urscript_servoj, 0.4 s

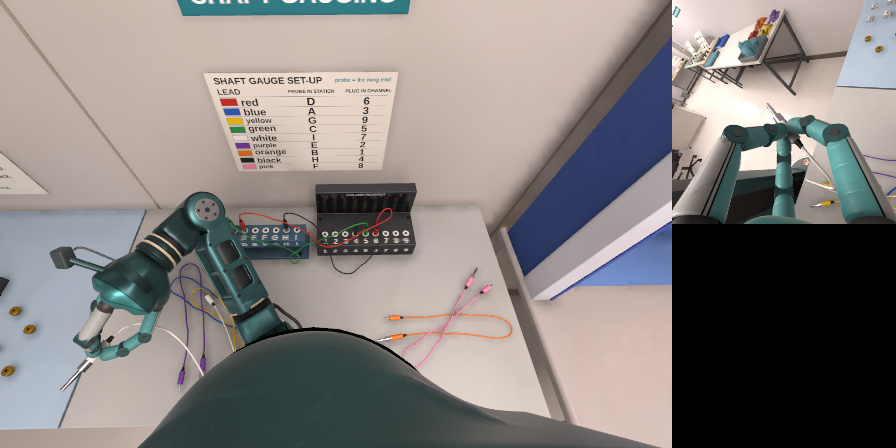R joints -22 22 106 115 -109 117, 274 308 1221, -54 65 -53, 59 -16 -79, 4, tips 0 -4 147, 11 7 151, -12 7 151. Torso joints 822. Base. Camera 100 -14 1705, 55 -11 -83, -20 -98 0
servoj([-0.3855, 0.3857, 1.8512, 2.0020, -1.9109, 2.0357])
rq_move(249)
set_thumb([0.000, -0.004, 0.147])
set_index([0.011, 0.007, 0.151])
set_middle([-0.012, 0.007, 0.151])
set_torso([0.822])
set_base([0.000, 0.000, 0.0000])

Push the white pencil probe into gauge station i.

servoj([-0.3925, 0.2613, 1.9822, 1.5713, -1.9705, 1.6580])
rq_move(255)
set_thumb([0.000, -0.004, 0.148])
set_index([-0.007, 0.003, 0.141])
set_middle([0.006, 0.002, 0.141])
